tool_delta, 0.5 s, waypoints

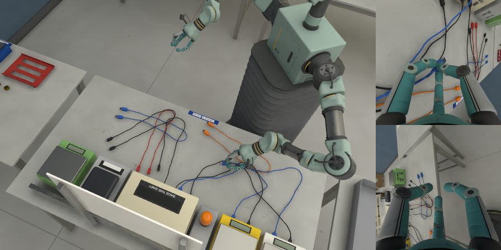R -9 1145 1180, -70 67 -24, 63 74 22, 27, tips 0 -21 146, 19 11 147, -18 11 147. L 246 1290 586, -71 70 -11, -69 -72 -11, 7, tips 0 4 144, 13 -5 146, -15 -7 146. Base. Camera 1369, 4 85 52, 100 -5 0

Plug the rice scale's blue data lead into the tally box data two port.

R500500500500500500500 L499578544496535468493t500494496i485506492m516507492 B500500500
